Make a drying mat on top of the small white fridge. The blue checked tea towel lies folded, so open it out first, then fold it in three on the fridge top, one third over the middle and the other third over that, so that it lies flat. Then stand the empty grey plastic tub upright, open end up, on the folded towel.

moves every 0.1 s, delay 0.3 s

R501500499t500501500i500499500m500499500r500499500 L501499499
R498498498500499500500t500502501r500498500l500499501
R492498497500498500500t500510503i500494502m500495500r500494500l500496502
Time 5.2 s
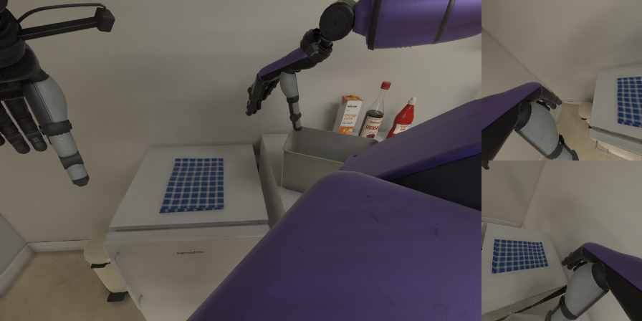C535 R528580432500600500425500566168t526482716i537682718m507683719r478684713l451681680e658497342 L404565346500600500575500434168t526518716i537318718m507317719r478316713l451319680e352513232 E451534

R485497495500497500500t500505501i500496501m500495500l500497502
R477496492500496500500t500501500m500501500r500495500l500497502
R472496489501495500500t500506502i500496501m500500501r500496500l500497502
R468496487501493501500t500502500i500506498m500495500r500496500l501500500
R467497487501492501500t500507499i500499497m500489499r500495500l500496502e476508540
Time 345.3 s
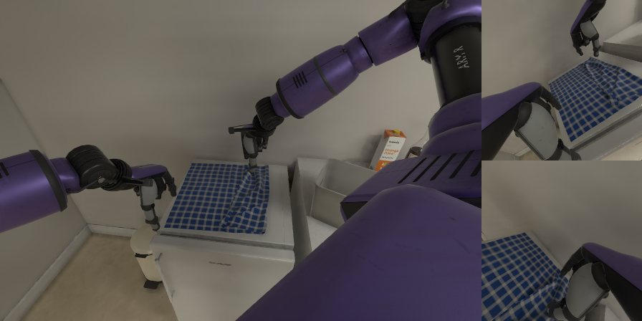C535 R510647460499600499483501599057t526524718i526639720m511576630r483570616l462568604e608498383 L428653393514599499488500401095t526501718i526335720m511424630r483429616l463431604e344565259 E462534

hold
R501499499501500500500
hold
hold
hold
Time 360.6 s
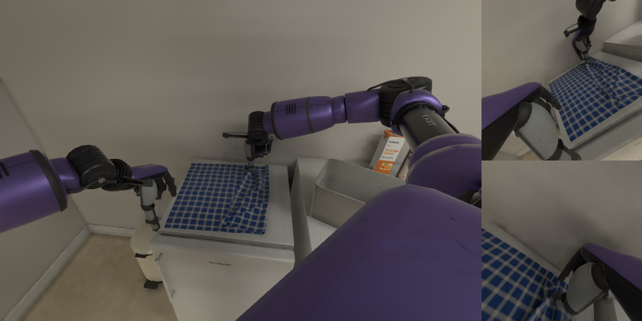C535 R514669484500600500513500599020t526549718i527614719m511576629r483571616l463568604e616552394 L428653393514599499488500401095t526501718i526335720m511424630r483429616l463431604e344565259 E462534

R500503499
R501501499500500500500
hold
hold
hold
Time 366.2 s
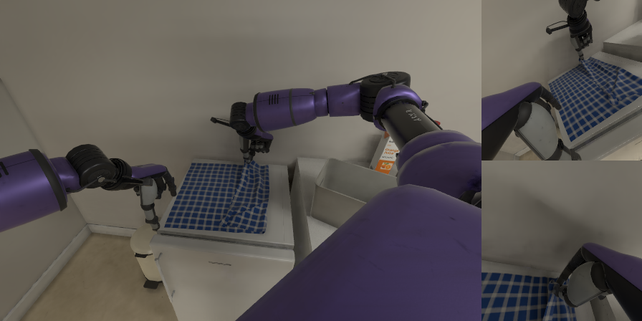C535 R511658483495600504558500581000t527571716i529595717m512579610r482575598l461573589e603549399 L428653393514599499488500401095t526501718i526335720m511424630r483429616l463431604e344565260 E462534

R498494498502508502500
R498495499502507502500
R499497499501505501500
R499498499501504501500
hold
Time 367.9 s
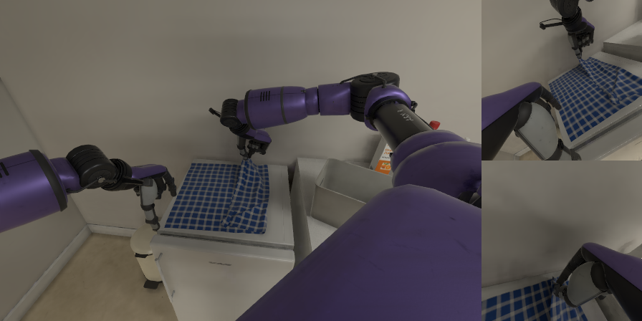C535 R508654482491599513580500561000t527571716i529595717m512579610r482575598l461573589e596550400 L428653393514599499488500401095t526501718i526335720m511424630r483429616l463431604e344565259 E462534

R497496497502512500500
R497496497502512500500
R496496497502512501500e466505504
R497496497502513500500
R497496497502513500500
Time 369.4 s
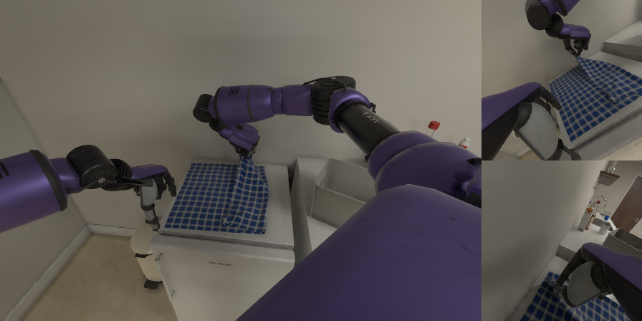C535 R504649481503595531600500492000t526571716i529595717m512579610r482575598l461573589e569553403 L428653393514599499488500401095t526501718i526335720m511424630r483429616l463431604e344565260 E462534

R499498499501504500500e475520498
R501499498501502500500
R502500499501500500500
hold
hold
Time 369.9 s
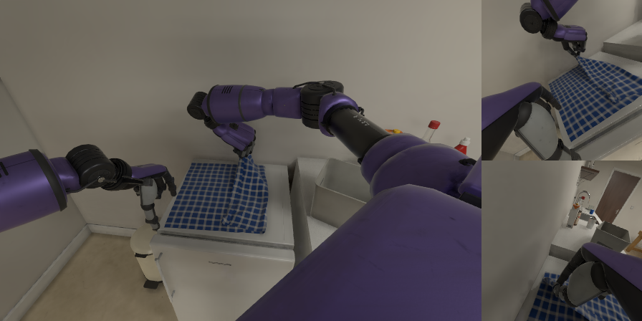C535 R503648481508594532597500476000t526571716i529595717m512579610r482575598l461573589e562558403 L428653393514599499488500401095t526501718i526335720m511424630r483429616l463431604e344565259 E462534

hold
hold
hold
hold
L502499499t500501500i500499500
L506499500t500502500i500498500
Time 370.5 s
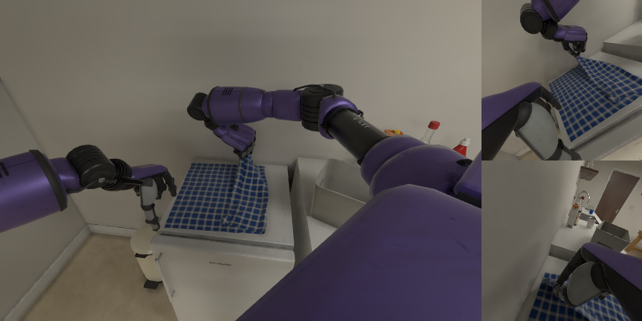C535 R503648481508594533597500476000t526571716i529595717m512579610r482575598l461573589e562558403 L428653393514599499488500401095t526501718i526335720m511424630r483429616l463431604e344565260 E462534

L511499502500501500500t500505500i500496500
L517499504499502499500
L522499506499502499500t500504500i500496500
L526499508499503499500t500504500i500496500
R501499498500501500500 L528500508500503499500t500504500i500496500
L530499509500503499500t500504500i500496500
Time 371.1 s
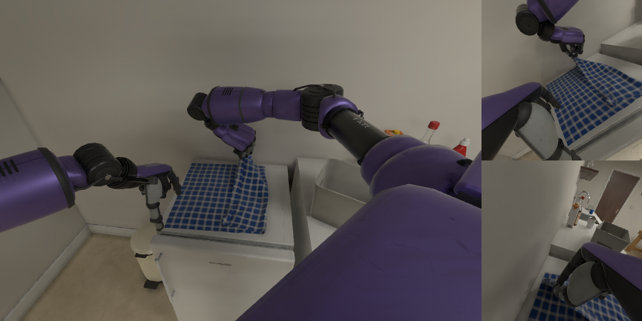C535 R503648481508594533597500476000t526571716i529595717m512579610r482575598l461573589e562558403 L435653395516599496486499401104t526507718i526330720m511424630r483429616l463431604e348566263 E462534

R500499499 L530499509500502499500t500504500i500496499
L530499510500502499500t501504500i501496499
L530500509501502499500
L529500509501502499500t500503499i500497499
L529499509501502499500t500502500i500499500
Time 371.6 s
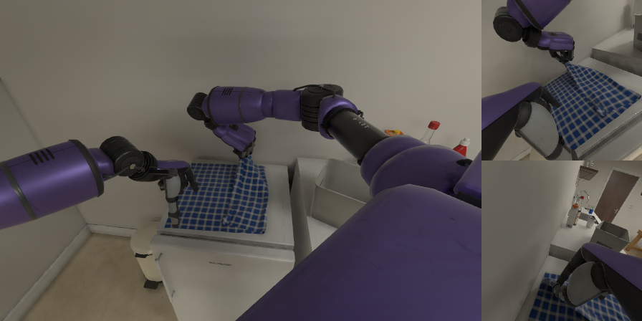C535 R503648481509594533597500475000t526571716i529595717m512579610r482575598l461573589e562558403 L448653400517598492480496402114t526514717i526323719m511424630r483429616l463431604e358567271 E462534

L529500510501502499500t500503499i500498499
L529501510
L529500509502501500500
L529500509502502500500i500499500
L530501510502502500500
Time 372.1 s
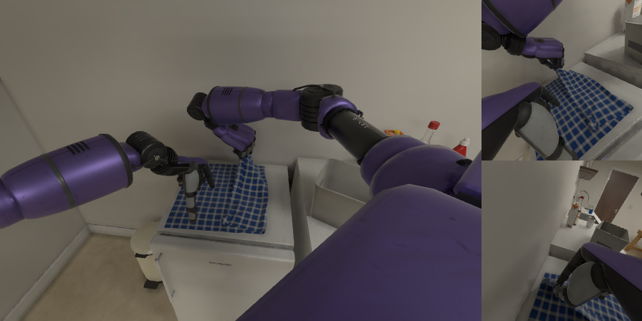C535 R502648481509594533597500475000t526571716i529595717m512579610r482575598l461573589e562558403 L464654406519598489475494403120t526518716i527319718m511424630r483429616l463431604e371569279 E462534

L532503511502502500500
L533506512
L533508512503501500500
L530511511503501500500
L526514509
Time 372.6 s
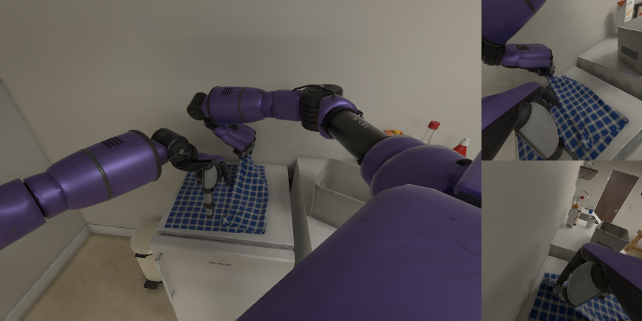C535 R503648481509594533597500475000t526571716i529595717m512579610r482575598l461573589e562558403 L482656413518597487470493405121t526519716i527318717m511424630r483429616l463431604e391571287 E462534

L518517505503500500500
L512518502
L506520499
L504521498
L501518498
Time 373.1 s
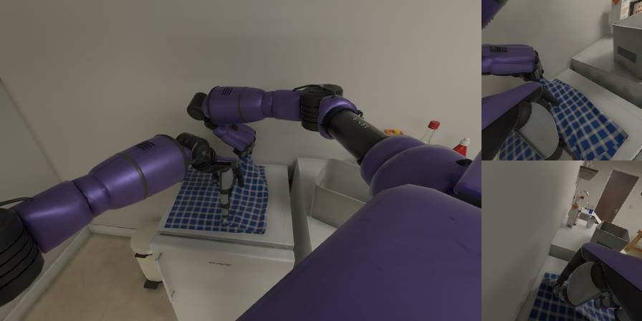C535 R502648481509594533597500475000t526571716i529595717m512579610r482575598l461573589e562558403 L494664417518597487468493406121t526519716i527318717m511424630r483429616l463431604e407576290 E462534

L500513498
L499506498
L500500498
hold
R501499498
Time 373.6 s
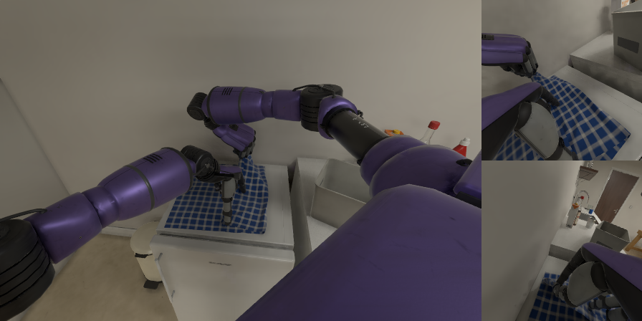C535 R503648481509594533597500475000t526571716i529595717m512579610r482575598l461573589e562558403 L495673417518598488468495405121t526519716i527318717m511424630r483429616l463431604e408580290 E462534

hold
hold
L500498498
hold
hold
L500498499
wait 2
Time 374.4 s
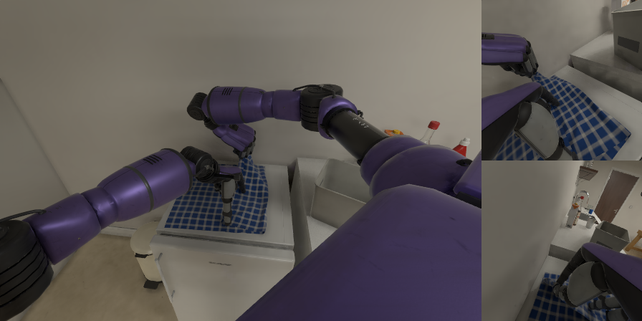C535 R503648481509594533597500475000t526571716i529595717m512579610r482575598l461573589e562558403 L495673417518598489468495405121t526519716i527318717m511424630r483429616l463431604e407581290 E462534

hold
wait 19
L499498498
L498498499
L497498501e512513499
L496499502501500500500e514518498
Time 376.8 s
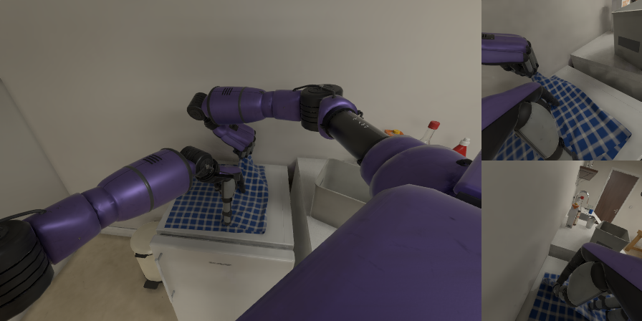C535 R503648481509594533597500475000t526571716i529595717m512579610r482575598l461573589e562558403 L495673418518598489468495405121t526519716i527318717m511424630r483429616l463431604e408581290 E462534

L496501500e513517498
L497500500501499501500
hold
hold
hold
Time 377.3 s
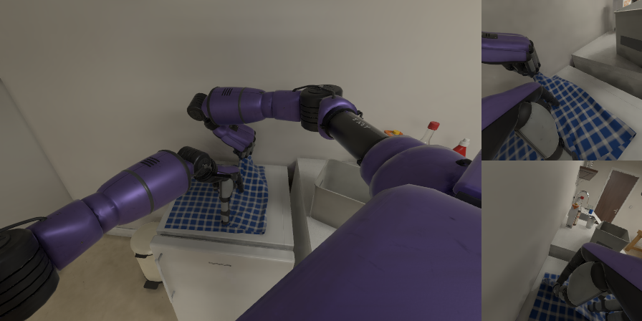C535 R503648481509594533597500475000t526571716i529595717m512579610r482575598l461573589e562559403 L492674419518598490469496405121t526519716i527318717m511424630r483429616l463431604e408585289 E462534

hold
hold
hold
hold
hold
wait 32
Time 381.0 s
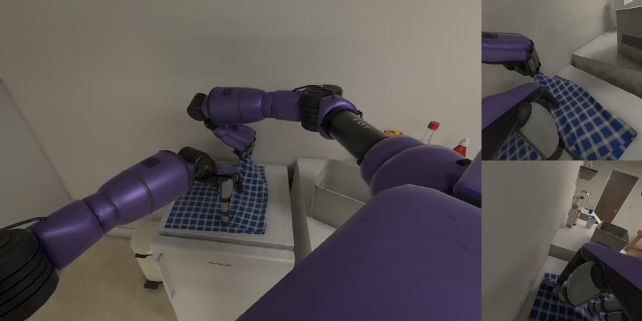C535 R503648481509594533597500475000t526571716i529595717m512579610r482575598l461573589e562559403 L492674419518598490469496405121t526519716i527318717m511424630r483429616l463431604e408585289 E462534

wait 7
L499499498
L498499498
L496498498
L495498499
L494498499
L493498499
L493498499500501501500
L493498499
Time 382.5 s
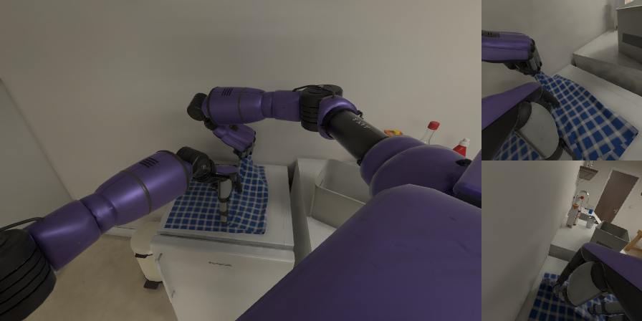C535 R503648481509594533597500475000t526571716i529595717m512579610r482575598l461573589e562559403 L490674420518598490469496405121t526519716i527318717m511424630r483429616l463431604e407585289 E462534

L494498499500500502500
L493498500
L493498500501500502500
L492498500501500503500
L494498499501500503500
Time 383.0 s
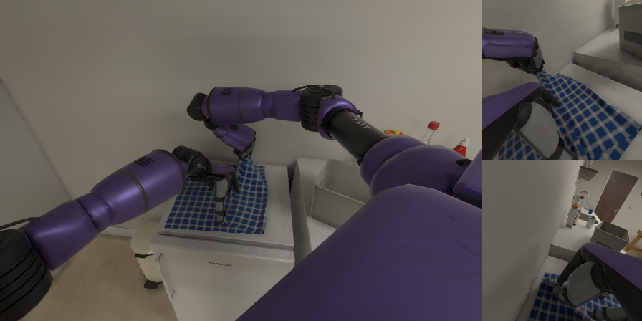C535 R503648481509594533597500475000t526571716i529595717m512579610r482575598l461573589e562559403 L486674420516598490468496405121t526519716i527318717m511424630r483429616l463431604e405584289 E462534

L495497499501500503500
L496497499
L497497499501500502500
hold
hold
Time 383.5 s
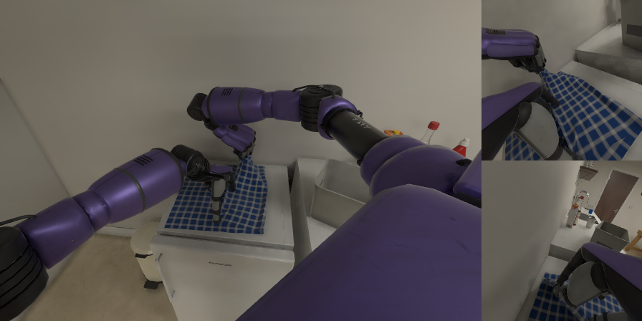C535 R503648481509594533597500475000t526571716i529595717m512579610r482575598l461573589e562559403 L483674421512599492469496405121t526519716i527318717m511424630r483429616l463431604e404583289 E462534

hold
hold
hold
hold
hold
